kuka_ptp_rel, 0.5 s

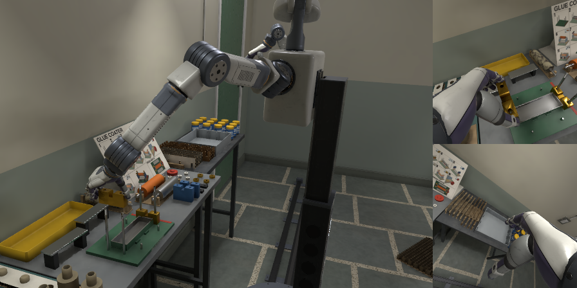R joints 2 70 52 131 87 -112 26, 341 -421 516, 0 0 -100, 100 0 0, 96, tips 15 -12 123, 21 106 124, 4 106 125, -13 107 122, -28 104 102. L joints -45 111 -22 67 34 46 99, 427 631 223, 3 -42 -90, -100 -9 1, 82, tips 15 0 126, 21 -98 126, 4 -98 126, -12 -95 122, -27 -93 108. Torso joints 902. Base. Camera -241 1412 701, 37 -88 -30, -91 -40 4

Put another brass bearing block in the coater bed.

R: PTP_REL {A1 0.01, A2 0.04, A3 -0.01, A4 0.05, A5 0.04, A6 0.01, A7 0.08}
L: PTP_REL {A1 -5.62, A2 -1.67, A3 5.63, A4 -2.19, A5 -0.83, A6 -0.11, A7 -0.20}
L: GRIP(67.7)
L: SET_thumb({thumb_x -0.8, thumb_y 1.0, thumb_z 0.1})
